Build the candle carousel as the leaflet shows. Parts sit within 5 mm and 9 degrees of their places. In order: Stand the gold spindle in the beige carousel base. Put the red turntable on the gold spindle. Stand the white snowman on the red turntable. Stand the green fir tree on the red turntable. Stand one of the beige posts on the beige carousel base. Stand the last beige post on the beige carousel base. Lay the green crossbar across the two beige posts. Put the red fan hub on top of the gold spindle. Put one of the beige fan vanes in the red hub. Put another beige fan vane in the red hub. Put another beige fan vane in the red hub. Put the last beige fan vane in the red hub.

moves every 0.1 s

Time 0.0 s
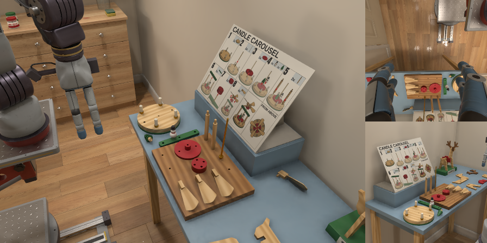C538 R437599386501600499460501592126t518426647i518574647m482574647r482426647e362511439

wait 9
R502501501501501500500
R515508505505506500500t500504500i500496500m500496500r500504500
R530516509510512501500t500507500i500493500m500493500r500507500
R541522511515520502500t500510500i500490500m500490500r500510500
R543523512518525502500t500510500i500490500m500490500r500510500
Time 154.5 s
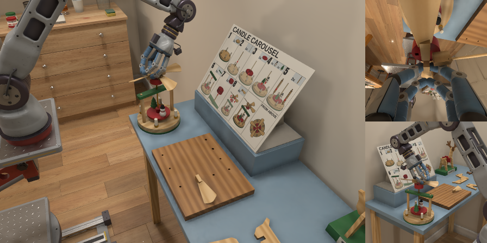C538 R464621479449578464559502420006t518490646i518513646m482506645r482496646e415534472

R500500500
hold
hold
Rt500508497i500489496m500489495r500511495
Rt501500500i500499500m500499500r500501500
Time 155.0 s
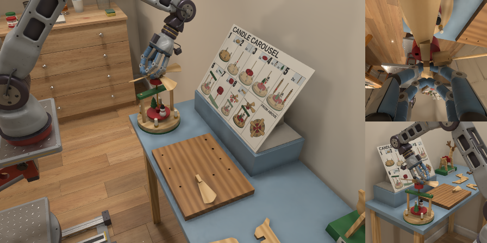C538 R464621479449578464559502420007t518490646i518513646m482507646r482496646e415534472

Rt500499500i500501500m500501500r500499500
hold
Rt500500499i500500499m500500499r500500499
Rt500499499i500501499m500501499r500499499
Rt500495500i500505500m500505500r500496500
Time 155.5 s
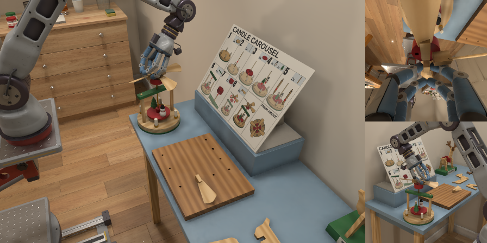C538 R464621479449578464559502420012t518488646i518515646m482509645r482493646e415534472

Rt500490500i500510500m500510500r500488500
Rt500492501i500508501m500510501r500487501
Rt500496500i500504501
Ri500500501m500504501
Ri500498500
hold
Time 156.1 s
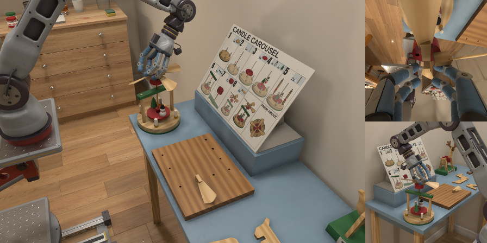C538 R464621479449578464559502420027t518479646i518522647m482520647r482480647e415534472

Ri500498500
R500494500
R500484500
R502475496500501500500
R506471489500505500500
R513477476500510500500
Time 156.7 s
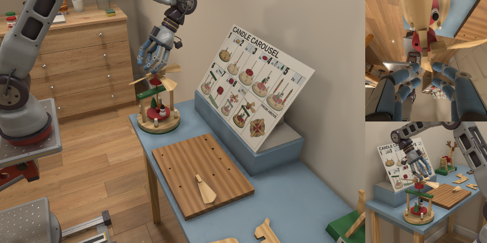C538 R465612477448578465557502418025t518479646i518521647m482520647r482480647e414532470

R520489463500517501500
R524506454500522501500
R525520451500525501500
R525529453500528500500
R525532454499530500500
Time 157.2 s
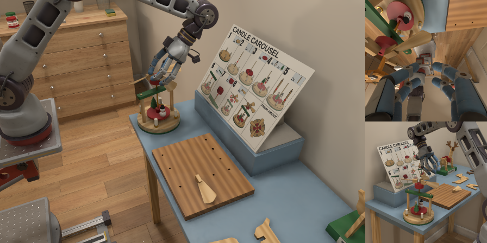C538 R476616457439578488523503403025t518479646i518521647m482520647r482480647e425539456

R524532454499532500500
R523532454500533501500
R523532453500534500500
R523532454500534500500
R523532454500534500500
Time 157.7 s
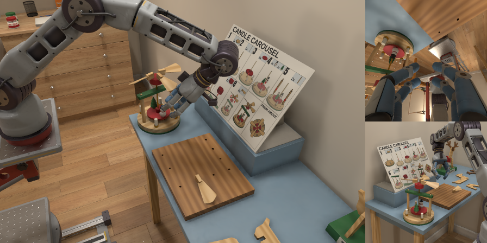C538 R488631435441577523467502406025t518479646i518521647m482520647r482480647e437553435

R523532455500533500500
R522532454500532500500
R522532455500530500500
R522532454500528500500
R522532455500526500500
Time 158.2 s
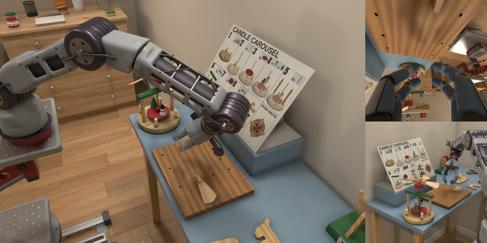C538 R500647413460577550423502436025t518479646i518521647m482520647r482480647e442570414

R521531458500522500500
R519528463500517500500
R514520473500511500500
hold
hold
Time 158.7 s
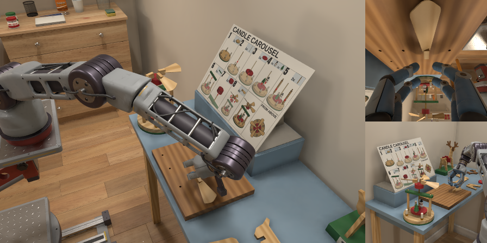C538 R508659397474576559409502459025t518479646i518521647m482520647r482480647e443586402

hold
R500500500
R500502500
R500511499499501501500
R499521499
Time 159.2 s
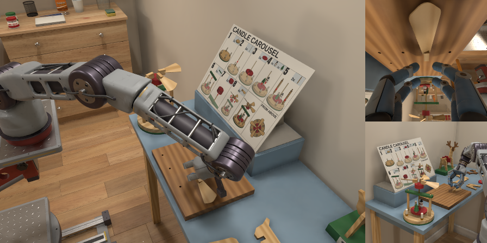C538 R508661397474577559409501459025t518479646i518521647m482520647r482480647e443587402

R499523499499501501500
R499518500
R500510500
hold
hold
hold
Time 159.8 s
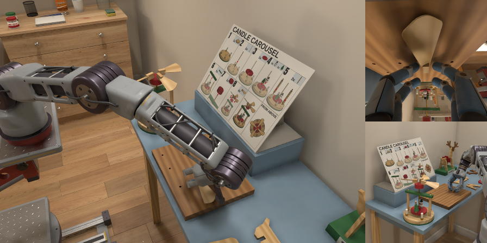C538 R508667397474577559409500460025t518479646i518521647m482520647r482480647e444590401

Rt500503500i500496500m500496500r500503500
Rt500504500i500495500m500495500r500505500
Rt500504500i500495500m500495500r500505500
Rt500504500i500495500m500495500r500505500
Rt500504500i500495500m500495500r500505500
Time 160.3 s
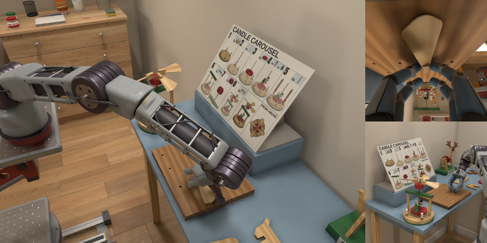C538 R508667397474577559409500460014t518485646i518515647m482514647r482486647e444590401

Rt500504500i500495500m500495500r500505500
Rt500504500i500495500m500494500r500505500
Rt500499500i500499500m500494500r500505500
Rt500499500m500494500r500505500
Rt500501500i500497499m500498500r500503500
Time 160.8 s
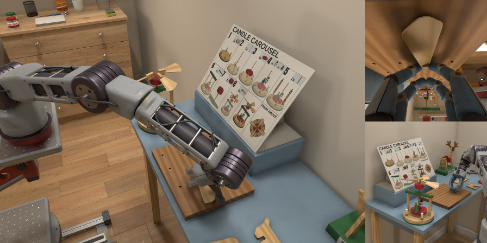C538 R508667397474577559409500460011t518486647i518512647m482507647r482492647e444590401

Rt500508498i500489496m500492496r500508496
Rt500514495i500480491m500484491r500516491
R500497500t500517492i500475487m500478487r500521487
R500491500
R500486499t500517492r500521489
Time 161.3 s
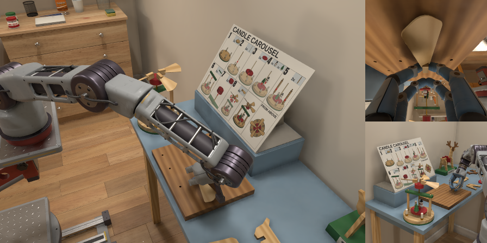C538 R508665397474577559409500460006t518488646i518510647m482505646r482494645e444589402

R500483499r500520489
R500486500
R500491500
R500498500
hold
hold
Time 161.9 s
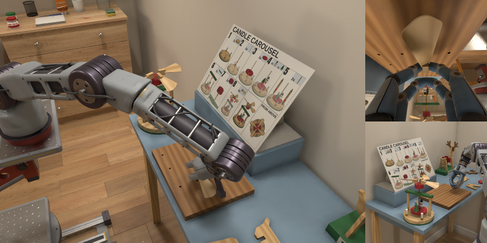C538 R508661397474577559409500460006t518488646i518510647m482505646r482494645e443587402

R494489514499493499500
R488478528497485497500
R484468541495476494500
R483468543494471492500
R483467543494468491500
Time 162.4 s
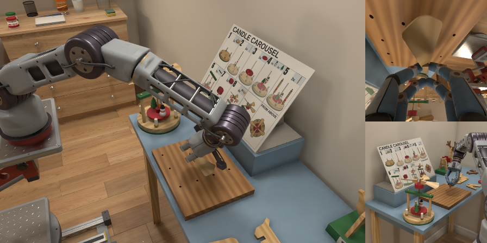C538 R502651410465582545424503435006t518488646i518510647m482505646r482494645e441568414

R484470539494468491500
R486473535494467491500
R487474534495467491500
R487476532495467492500
R487477531495467493500
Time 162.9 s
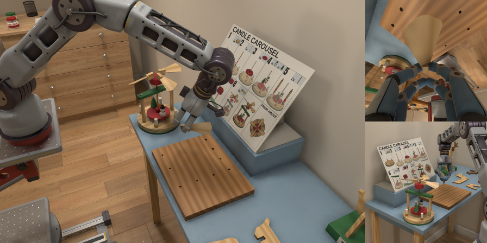C538 R495637427461591515471504404006t518488646i518510647m482505646r482494645e432547434

R487478530496466494500
R488478529496466494500
R488479528496466495500
R488479528496466495500
R488480527496466496500
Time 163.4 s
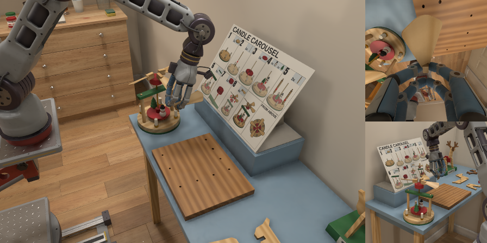C538 R489627441470595487529496404006t518488646i518510647m482505646r482494645e419534449

R488480526496467497500
R488481526495467498500
R488481526495466498500
R487480527495466498500
R488480526495466498500
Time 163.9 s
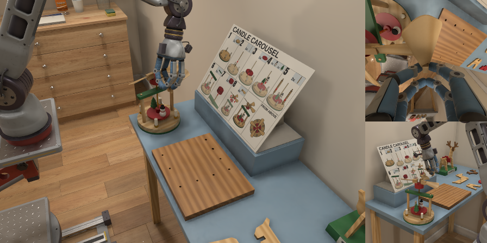C538 R483617453488594467577487437006t518488646i518510647m482505646r482494645e404524458

R487480527494466498500
R487480527494466499500
R486479528493467499500
R486479528493467499500
R485480532493467499500
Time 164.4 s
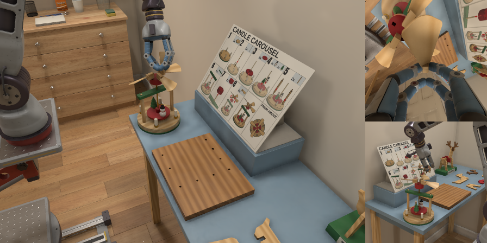C538 R477607467514589456598481492006t518488646i518510647m482505646r482494645e387517462

R484484533492467500500
R484495533491467502500
R485508530490468505500
R488521526489472507500
R491528521489477508500
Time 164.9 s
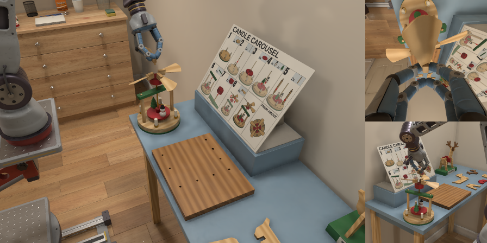C538 R470606482534583456587489547006t518488646i518510647m482505646r482494645e377514464

R494529514492484507500
R497524508495491505500
R499514503
hold
hold
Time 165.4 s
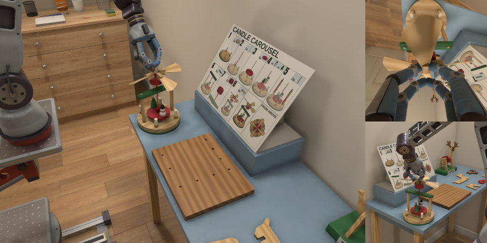C538 R469616486535582454579500561006t518488646i518510647m482505646r482494645e381516469

R500500500500500500500
hold
R500501501
R502503501
R502503501
hold
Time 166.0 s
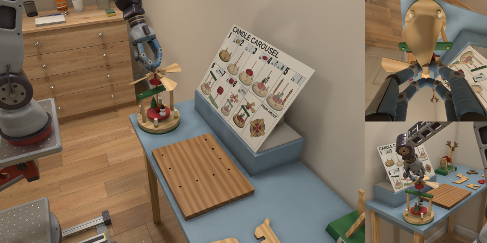C538 R469617486535582454579500561006t518488646i518510647m482505646r482494645e382516469

R500500500
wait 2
R501502500
R501504500
R501505500
R500504500
hold
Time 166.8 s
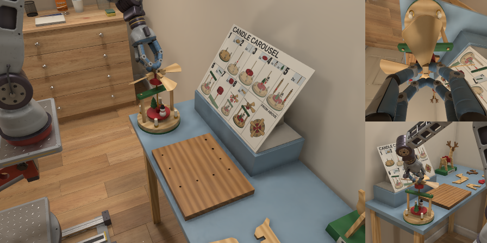C538 R470618486535582454579500561006t518488646i518510647m482505646r482494645e382517470

hold
hold
hold
R500504500
R500507500
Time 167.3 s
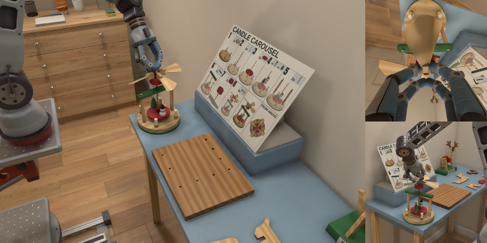C538 R470619486535582454579500561006t518488646i518510647m482505646r482494645e383517470

R500506500
hold
hold
Rt500513494i500482491m500484491r500516492
Rt500504499i500493498m500494498r500506498
Rt500499500i500501500m500501500r500499500
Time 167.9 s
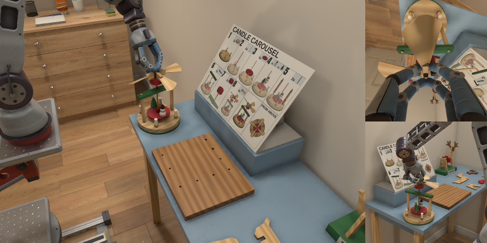C538 R470620486535582454579500561008t518487647i518511647m482505646r482494646e383517470

hold
Rt500500499
Rt500499499i500500499m500500499r500500499
Rt500497500i500502500m500502500r500498500
Rt500493500i500507499m500508500r500491500
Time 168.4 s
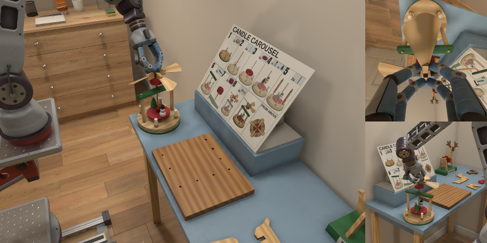C538 R470620486535582454579500561013t518484646i518513647m482508646r482491646e383517470

Rt500492500i500508500m500513501r500489501
Rt500495500r500490501
Rt500499500
Rt500501500i500501500m500503500
hold
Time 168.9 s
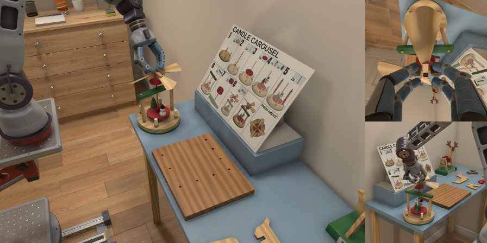C538 R470620486535582454579500561026t518479646i518520647m482520647r482480647e383517470

Rt500501500r500499500
R500499500
R499492500
R499483501
R496476502
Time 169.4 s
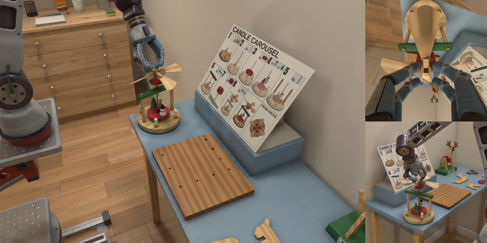C538 R469616487535582454579500561025t518480646i518520647m482520647r482480647e382517469

R493475504
R485474507
R479474511
R478476511
R482482509
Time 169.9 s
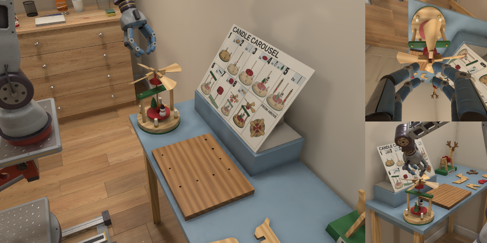C538 R461604491535582454579500561025t518480646i518520647m482520647r482480647e373514465

R490491505
R496497502
hold
hold
hold
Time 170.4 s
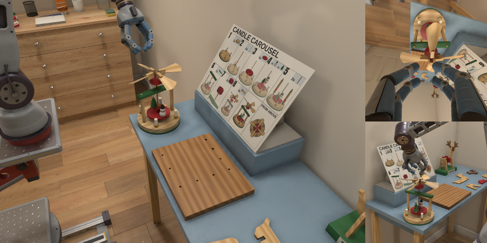C538 R459602492535582454579500561025t518480646i518520647m482520647r482480647e371513465

hold
hold
hold
hold
hold
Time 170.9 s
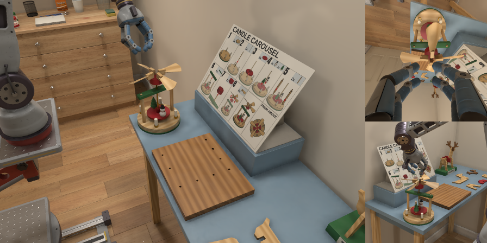C538 R459602492535582454579500561025t518480646i518520647m482520647r482480647e371513465

done
